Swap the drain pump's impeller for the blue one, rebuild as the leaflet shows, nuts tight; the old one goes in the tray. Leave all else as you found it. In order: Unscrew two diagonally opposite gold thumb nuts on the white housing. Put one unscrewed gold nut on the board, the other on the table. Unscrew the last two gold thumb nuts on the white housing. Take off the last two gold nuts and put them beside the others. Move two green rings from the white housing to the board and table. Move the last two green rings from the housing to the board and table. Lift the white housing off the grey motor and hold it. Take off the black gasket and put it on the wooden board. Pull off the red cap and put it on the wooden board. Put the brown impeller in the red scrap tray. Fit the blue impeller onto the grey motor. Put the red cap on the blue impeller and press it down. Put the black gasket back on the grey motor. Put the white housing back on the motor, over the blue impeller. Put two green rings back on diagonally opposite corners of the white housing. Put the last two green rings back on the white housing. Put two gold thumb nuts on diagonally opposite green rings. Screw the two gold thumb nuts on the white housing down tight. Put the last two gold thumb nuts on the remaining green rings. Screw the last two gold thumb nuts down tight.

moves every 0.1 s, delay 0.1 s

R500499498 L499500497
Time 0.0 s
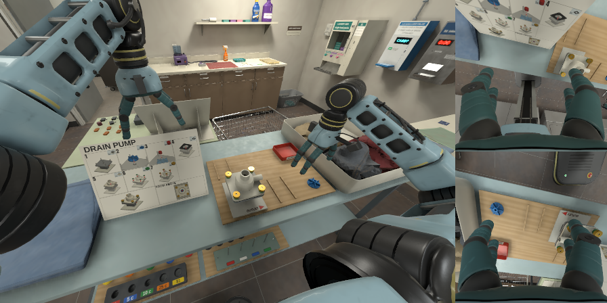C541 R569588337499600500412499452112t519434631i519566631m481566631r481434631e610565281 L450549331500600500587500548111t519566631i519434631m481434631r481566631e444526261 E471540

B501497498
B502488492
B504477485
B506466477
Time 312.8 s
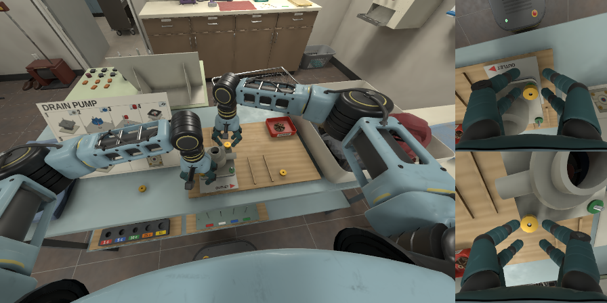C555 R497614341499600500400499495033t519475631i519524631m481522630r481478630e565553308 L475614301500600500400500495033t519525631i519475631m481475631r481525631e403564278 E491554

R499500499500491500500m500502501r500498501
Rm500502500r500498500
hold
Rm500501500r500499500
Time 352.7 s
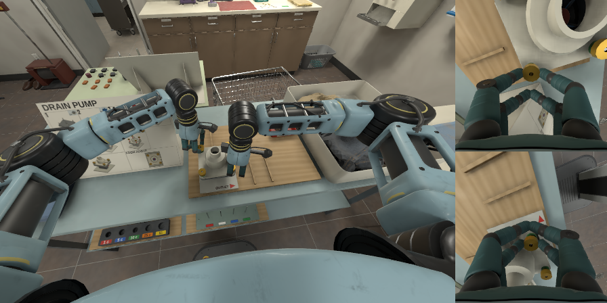C555 R506613309499600500470500405000t519493626i519503625m481518630r481482631e582554303 L467614333500600500470500405019t519518630i519482631m481494626r481504625e410561283 E491554

R492499490500575500500e492504503 L508499509500575499500
R490499492500575500500e490504504 L510499507500575499500
R490499495500571500500 L511498504501571500500
R492499497500550501500 L508498502501550500500e508495504
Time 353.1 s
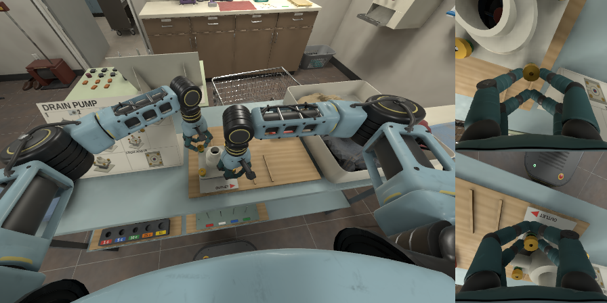C555 R503613306500600500407500463000t519493626i519503625m481518630r481482631e579554304 L470613336501600499407500463019t519518630i519482631m481494626r481504626e413559285 E491554

R496499498500526501500 L505498500501526500500
hold
hold
L500499500500500500500
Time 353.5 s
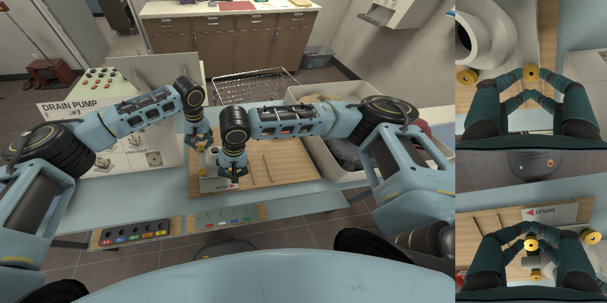C555 R502613305500600500400500496000t519493626i519503625m481518630r481482631e578556305 L471614337500600500400500496019t519518630i519482631m481494626r481504626e415558285 E491554

R500499499500500500500
hold
Lt499478490i500533482m500519488r500482488
R501500499t500507497i500488493m500472485r500530484 Lt500490497i500515495m500508496r500492496
Rt500495502i500504502m500488495r500513495 L500498499t500501500i500499500m500499500r500501500
Rt500484505i500519506m500504500r500496500 Lt500503500i500497500m500497500r500503500
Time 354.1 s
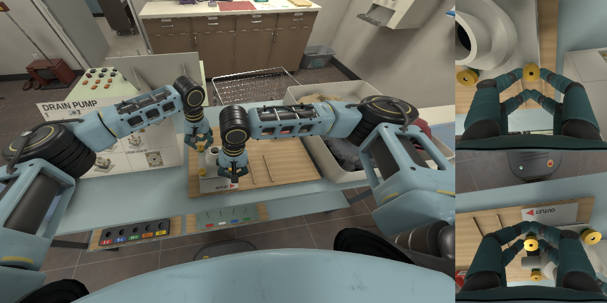C555 R502613306500600500400500496000t519493626i519503625m481518630r481482631e578556305 L471614337500600500400500496020t519518630i519482631m481494626r481504626e415558286 E491554

R501500499500499500500t500483504i500521505m500507500r500493500 L500499499500497500500t500504499i500496499m500496500r500504500
R503500500500480500500i500517504m500507501r500492500 L497499498500479500500t500506500i500494499m500490502r500512502
R507499501500456500500 L493500497500455500500i500496500m500487504r500514504
R509499502500436500500i500504501m500502500r500498500 L490500495500436500500t499502501m500488504r500513504
